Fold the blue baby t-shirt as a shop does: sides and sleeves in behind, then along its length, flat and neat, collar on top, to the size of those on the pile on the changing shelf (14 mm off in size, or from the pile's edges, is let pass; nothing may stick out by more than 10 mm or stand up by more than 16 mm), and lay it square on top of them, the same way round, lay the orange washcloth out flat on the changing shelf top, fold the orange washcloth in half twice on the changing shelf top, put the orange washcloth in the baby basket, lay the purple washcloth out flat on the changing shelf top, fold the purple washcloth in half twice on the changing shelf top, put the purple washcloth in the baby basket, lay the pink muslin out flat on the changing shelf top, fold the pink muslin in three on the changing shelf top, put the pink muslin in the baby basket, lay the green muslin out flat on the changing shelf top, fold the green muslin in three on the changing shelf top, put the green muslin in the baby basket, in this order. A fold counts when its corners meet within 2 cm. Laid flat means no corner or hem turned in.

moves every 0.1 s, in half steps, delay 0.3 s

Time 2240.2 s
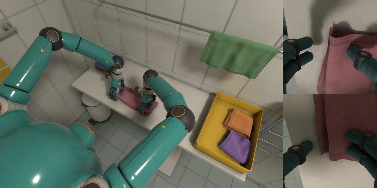C552 R504696371490598484552519583047t500468646i512531647m488532647e531616313 L461696397490598484552519583047t500533646i512469647m488469647e407594395

R483500472 L483500472
R485500471 L483500472
R483500472 L483500472
R484500474m500499500 L484500474e485502507
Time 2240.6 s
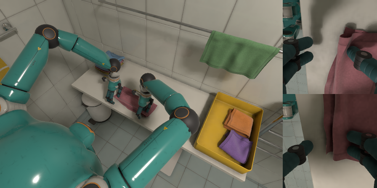C552 R500696365490598484552519583047t500468646i512531647m488532647e534615310 L457695391490598484552519583047t500533646i512469647m488469647e405591395

R484500474 L484500474
R483500472 L483500472
R483498472 L485498471
R483500472 L484500474
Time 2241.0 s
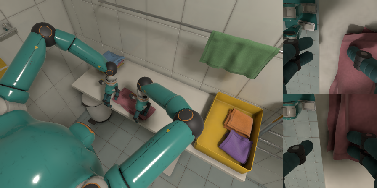C552 R497696359490598484552519583046t500468646i512531647m488532647e536613307 L453696385490598484552519583047t500533646i512469647m488469647e402590395

R484500474 L484500477
R490500485 L490500485
hold
hold
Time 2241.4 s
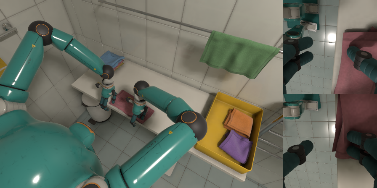C552 R493696354490598484552519583046t500468646i512531647m488531647e537612305 L450695380490598484552519583047t500533646i512469647m488469647e401587394

hold
R506500508 L505500509
R511500517 L510500515
R512500521 L512500518
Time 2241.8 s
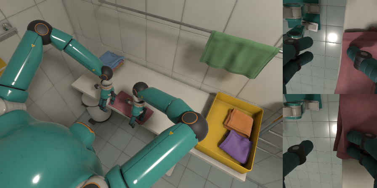C552 R493696353489598484552519583046t500468646i512531647m488531647e537612305 L450695379490598484552519583047t500533646i512469647m488469647e401587394

R512500521 L512500521
R511500520 L512500521
R512500518 L512502518
R512500518 L513500520
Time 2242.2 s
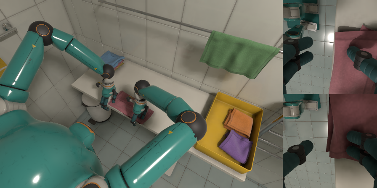C552 R495696357489598484552520583046t500468646i512531647m488531647e536613306 L452695383490598484552519583047t500533646i512469647m488469647e401588395

R512502521 L512500521
R512500521e492498512 L511500520
R511500520 L512502518
R512500521m500501500 L513500520
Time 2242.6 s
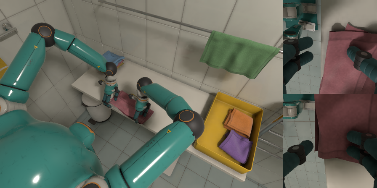C552 R497696360489598483552520583046t500468646i512531647m488531647e536614308 L454695387490598484552519583047t500533646i512469647m488469647e402590396

R512500518 L512500518
R507500509 L507500512
hold
R500500500
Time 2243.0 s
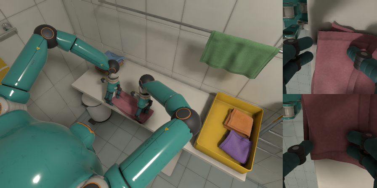C552 R500696365489598484552520583046t500468646i512531647m488531647e534614310 L457695391490598484552519583047t500533646i512469647m488469647e403592396

hold
R502498499501500502500m500499500 L498498501
R508486494509502505500 L495486504501500494500
R518474488517504512500 L491474507500500490500t500499500m500501500
R523466484522504515500 L489468509501498489500
